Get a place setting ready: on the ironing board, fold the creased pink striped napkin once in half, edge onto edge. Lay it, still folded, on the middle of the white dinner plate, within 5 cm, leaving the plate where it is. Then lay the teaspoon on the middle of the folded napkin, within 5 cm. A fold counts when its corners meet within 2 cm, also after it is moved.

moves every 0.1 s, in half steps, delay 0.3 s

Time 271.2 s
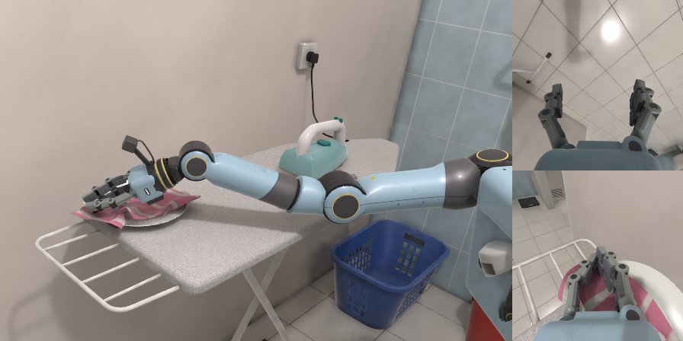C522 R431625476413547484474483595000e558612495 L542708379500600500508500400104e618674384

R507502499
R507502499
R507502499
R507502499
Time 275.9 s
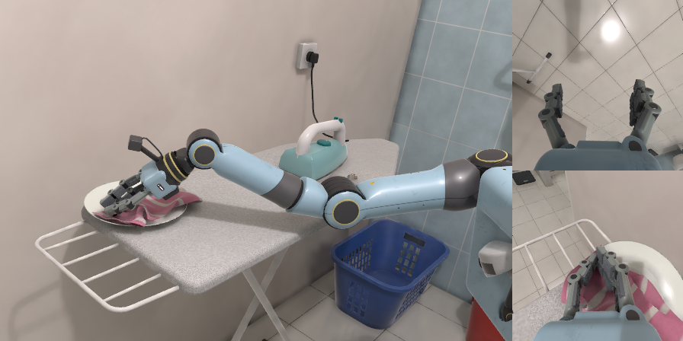C522 R440627478423562486471485594000e559615495 L542708379500600500508500400104e618674384

R500494500
R500490500
R500486500
R503482500
R503468500
R503454503500500500516
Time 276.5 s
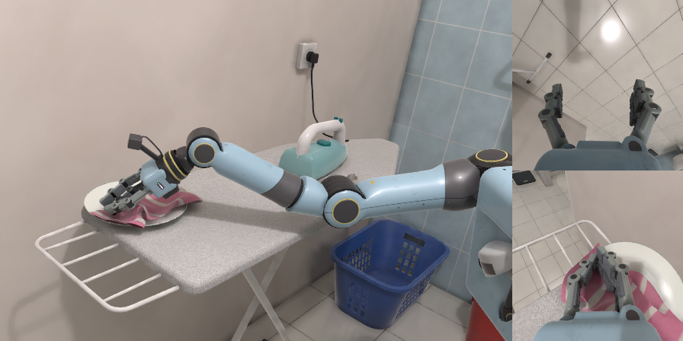C522 R440625477423563486471485594000e559614495 L542708379500600500508500400104e618674384

R509448511505496496500
R520456520511492491540
R532464533519488486540
R540472543524486482540
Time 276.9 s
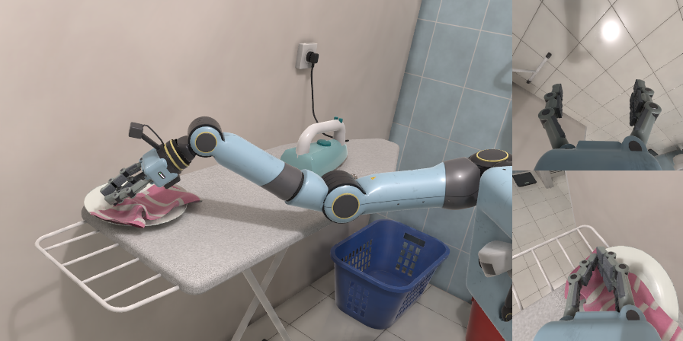C522 R441617479424564486469483594012e558610496 L542708379500600500508500400104e618674384

R543474547527484479540
R543478547529482478540
R541478544527484479540
R537482539521486482529
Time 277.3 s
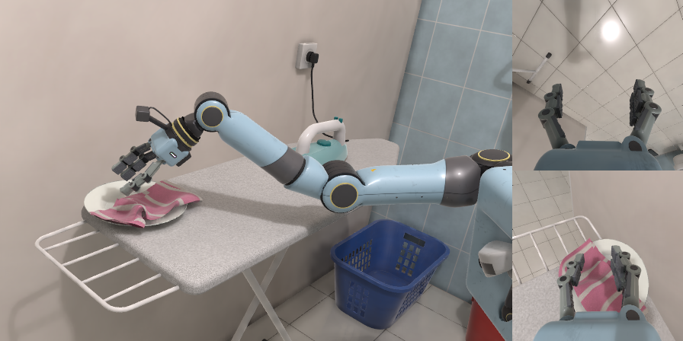C522 R448612486433573490459474588061e557606499 L542708379500600500508501400104e618674384

R525488526514492488500
R512496511506496495500
R503500500
hold
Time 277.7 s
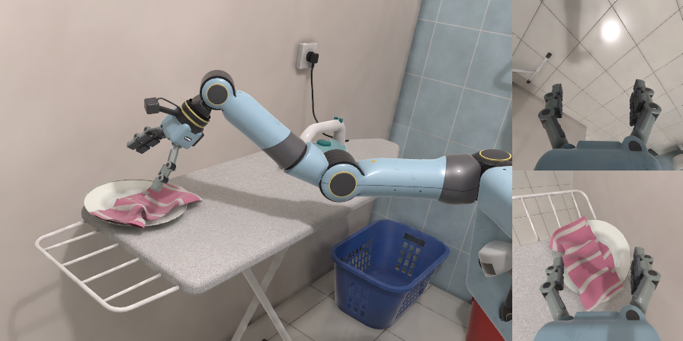C522 R455608493442582496448467579104e556601501 L542708379500600500508500400104e618674384

R500498500
hold
hold
hold
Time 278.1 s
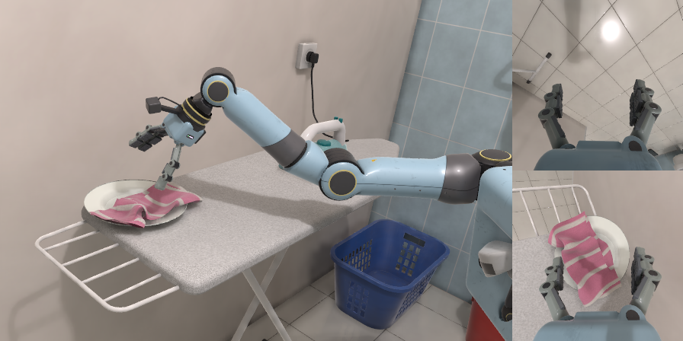C522 R455609493443582496447467578104e556601501 L542708379500600500508500400104e618674384

R493502495495504504480
R485506492491506508460
R481512487488508508500
R481510490488510508460
R482508489489510509462
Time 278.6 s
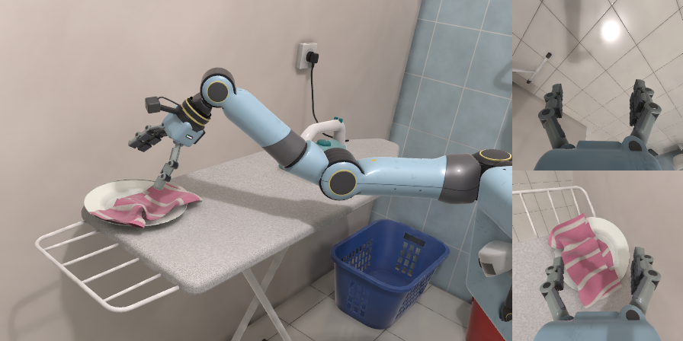C522 R453609492441580495450468580094e556602501 L542708379500600500508500400104e618674384

R482508489489508509460
R481510490489508509470
R481510490488508510462
R482512489488508510500
